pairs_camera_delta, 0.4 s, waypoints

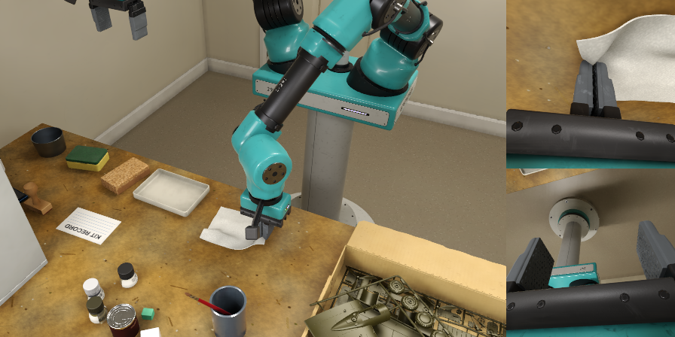R -289 -309 952, 1 78 63, -87 -30 39, 94. L 28 134 954, 2 77 63, -90 -27 36, 2. Camera 729, -1 -78 -63

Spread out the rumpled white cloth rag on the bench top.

L: position x=+30 y=+20 z=-3 rotation rx=+0.0 ry=+0.0 rz=-0.1 grip=+14
